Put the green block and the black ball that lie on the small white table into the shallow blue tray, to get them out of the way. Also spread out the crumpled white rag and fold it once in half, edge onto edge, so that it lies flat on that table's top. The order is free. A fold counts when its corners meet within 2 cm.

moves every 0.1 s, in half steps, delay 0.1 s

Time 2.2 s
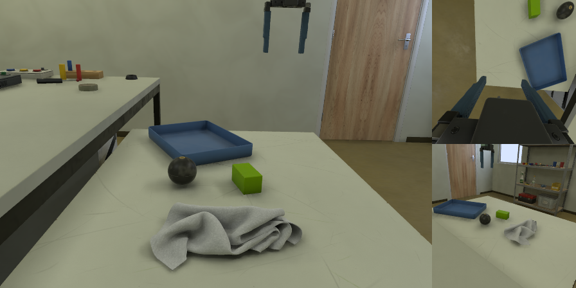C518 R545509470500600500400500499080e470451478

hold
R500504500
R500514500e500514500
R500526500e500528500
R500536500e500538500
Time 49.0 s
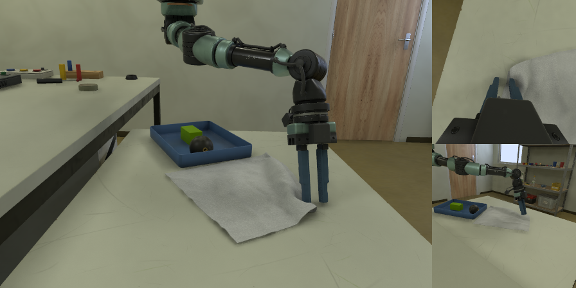C518 R550573387507594466402501481022e491506460

hold
hold
R500508500502500500478
hold
R500508502500500500500
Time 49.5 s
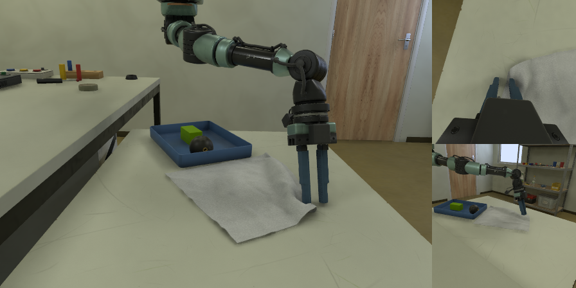C518 R549573386507594466402500481010e491506460

hold
R502508504502500500500
hold
hold
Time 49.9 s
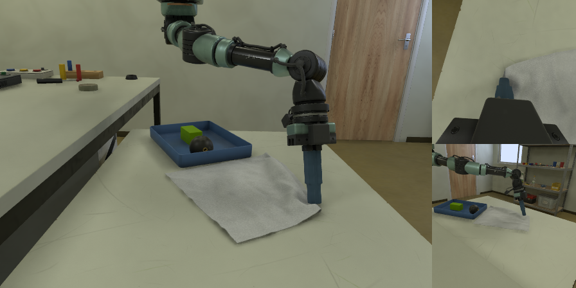C518 R549573387507594466402500481000e491506460

R510502497
R517498494
R516502496
R508508499
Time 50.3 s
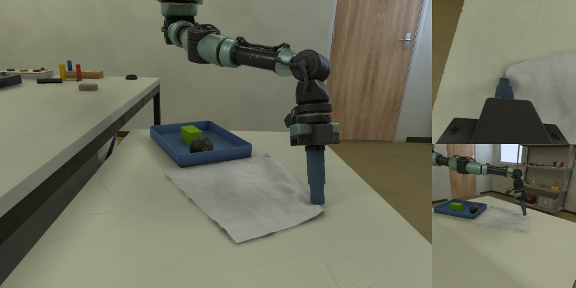C518 R551573386507594467402500481000e495505461

R508512503
R515514504
R529514506498500498500
R540514511498498496500
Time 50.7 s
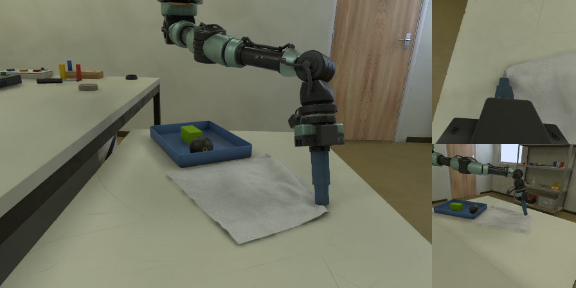C518 R554573386507594466402500482000e500506463

R540514511498498496500
R536514510498500496500
R523514507498500496500
hold
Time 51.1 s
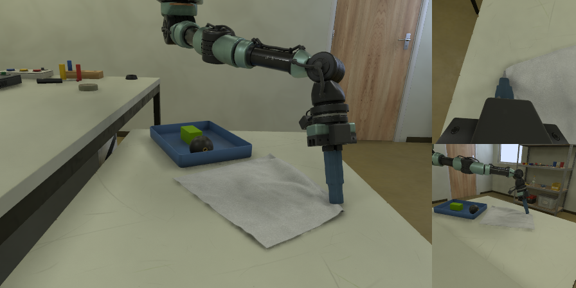C518 R561573387509592462402502481000e503506465

hold
R503488510
R503466522506498499519
R496458545515494504500
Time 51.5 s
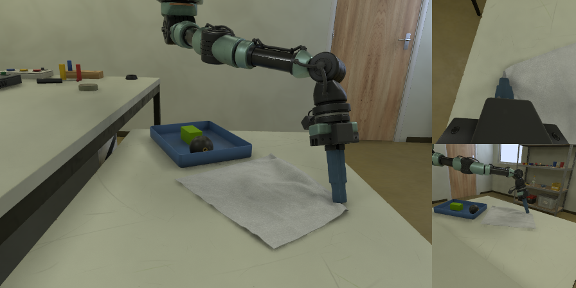C518 R562571389510592463402502481000e500505463

R487472570525490509500e474476489
R486486566525492509500
R488494550519494508500
R496496529510496503500
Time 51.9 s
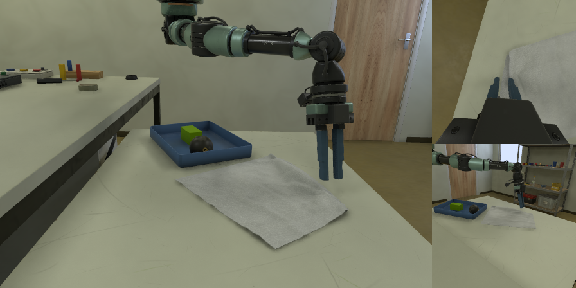C518 R560566400507597476403501476019e496501461

hold
hold
hold
R498520498502504502500
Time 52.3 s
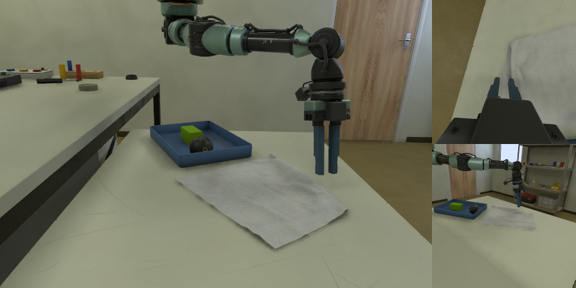C518 R559565404506598481403501474019e495501461

R496538497502510502500
R496536497500508502500
R498526498500504502500
R500518498
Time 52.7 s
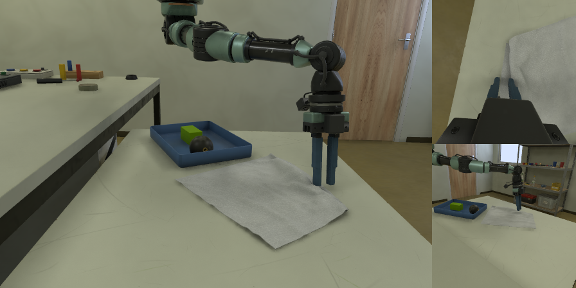C518 R559572403503598482402500479019e498505462

R500514500
R500510500
hold
hold
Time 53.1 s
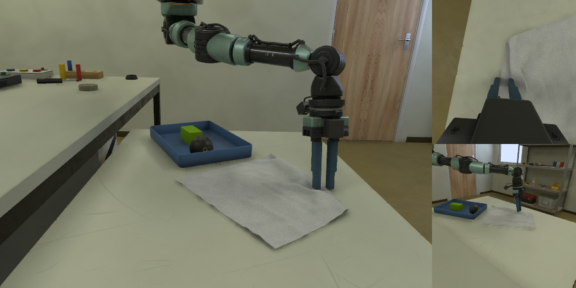C518 R559573403503598482402499479019e499505463

R500508500500500500490
R500508500500500500490
R500508502500500498495
hold
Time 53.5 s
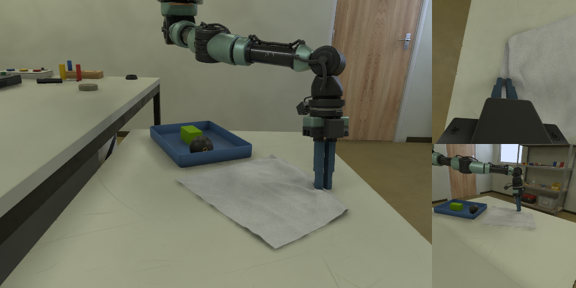C518 R558573403503598481402499480002e498505462

R500508502502500500500
hold
hold
hold
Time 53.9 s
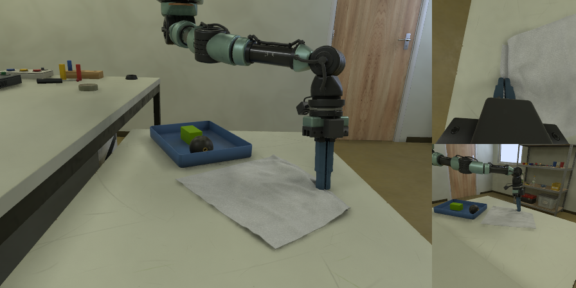C518 R558573403503598481402499480002e498505463

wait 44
R503482508
R506458513
R502438514502492500500e481466492
R496430515504484499500e477462491
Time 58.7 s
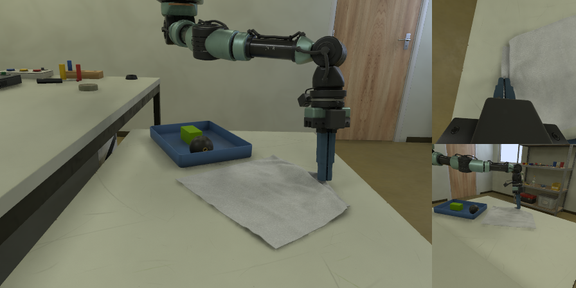C518 R559565405504598482403500477002e496501461

R490432515504476501500e476464489
R486438516506470501500
R485450512506474501500
R489464507504482501500
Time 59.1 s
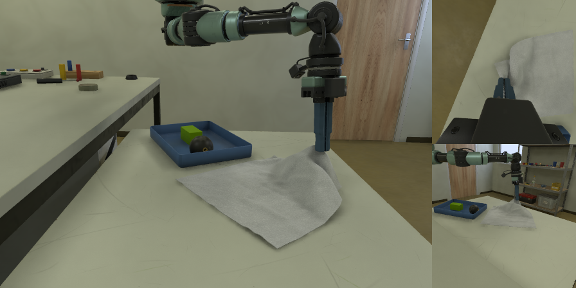C518 R557552408506599486408500461002e491496460

R495484505502490502500
R500496502
hold
hold
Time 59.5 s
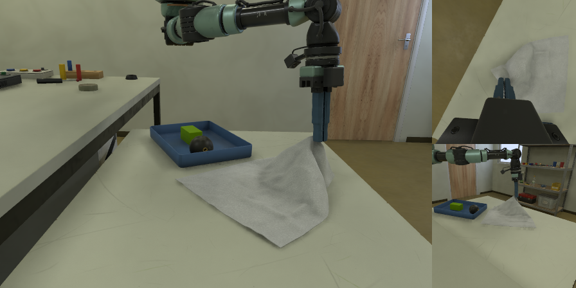C518 R556549409506599488411500455002e490494459

hold
hold
hold
hold
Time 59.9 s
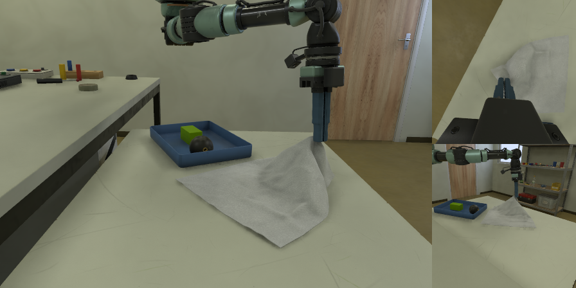C518 R556549409506599488411500455002e490494459

hold
R502506486494500497500
R505514473487500492500
R506524471483500490500
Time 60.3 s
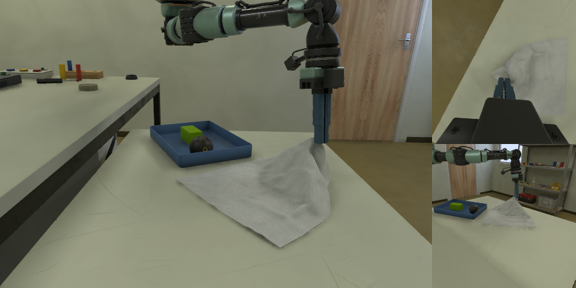C518 R556551406509598483411500455002e488495459

R505528479481500490500
R502532502485500492500
R499534522489500495500
R500536528494500497500
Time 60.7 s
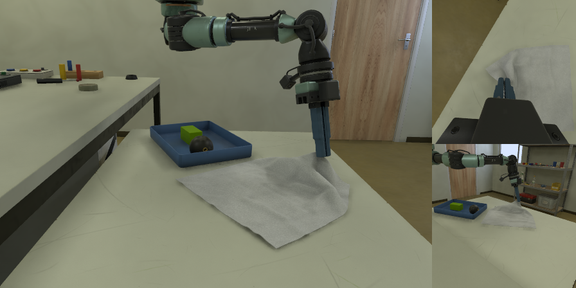C518 R557558406514595472411500455002e480500458

R502538528496498497500e476518499
R505538522e490512499
R508532515500498500500
R507518509
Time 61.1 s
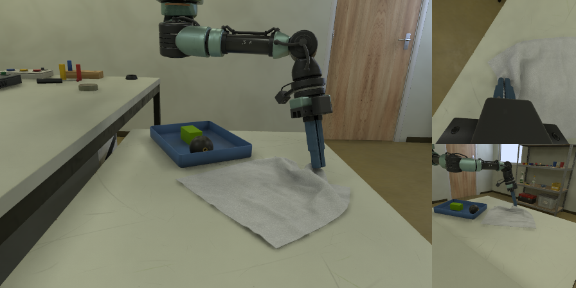C518 R558566411516594470411500454002e478503458

hold
hold
hold
R510506499503496506500
R524512497504494514500
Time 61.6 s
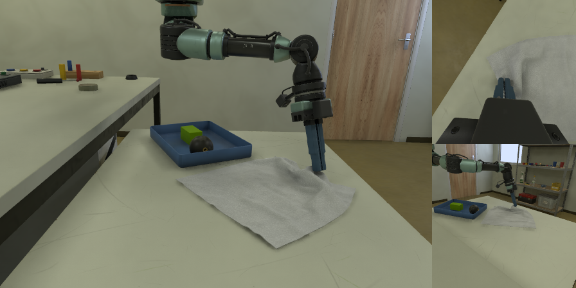C518 R558566411516594470411500454002e478504458

R536516497505494520500
R540518497507492521500
R534514498507494519500
R524508499504496514516
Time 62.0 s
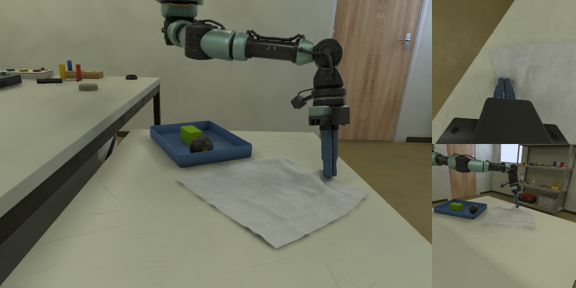C518 R566570410503597476415490448002e501503463

R512504498
hold
hold
hold
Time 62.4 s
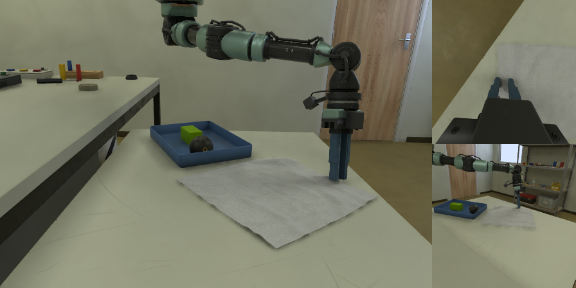C518 R569571410499597477416487447018e505503465

hold
R518494512500500502500
R533482524
R527452525
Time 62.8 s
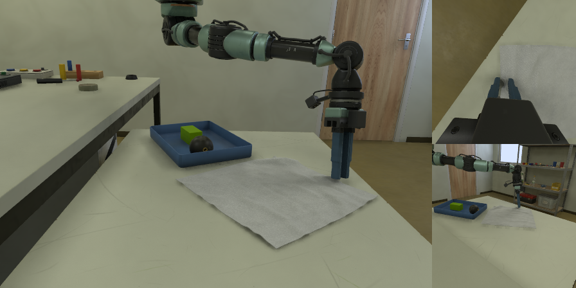C518 R572569413499597477416486447018e509503467

R507428521500500500504
R475442538506498499500
R447470559514496500500e412480459
R430492570518496500500
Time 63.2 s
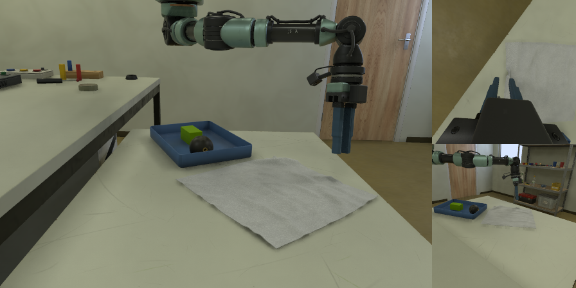C518 R568558422499598481417489445022e498497462

R423504575520498499500
R423510575520498501500
R427508572520496501500
R439508560516498500500e431514495
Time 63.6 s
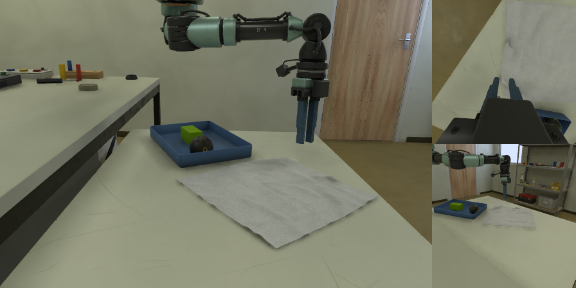C518 R551559437500600494419496442022e478500457

R455506544512498500500e451506498
R477504523
R493502509
hold
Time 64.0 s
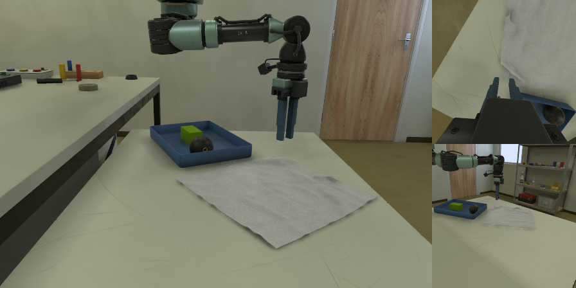C518 R545559443500600499419499441022e471501457

R500500500502500500500
hold
R500502500500502500500
R498510502500508500500
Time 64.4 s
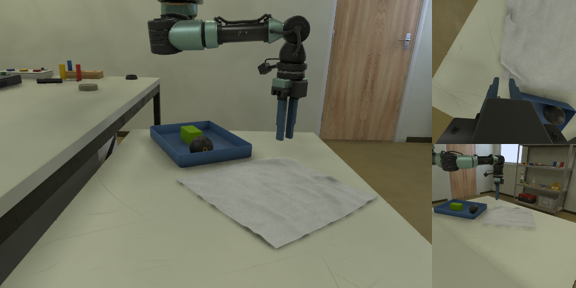C518 R545559443500600500419500442022e471501457

R496520502500514500500
R492532503500522500500
R491542505500528500500
R493542505502528500500
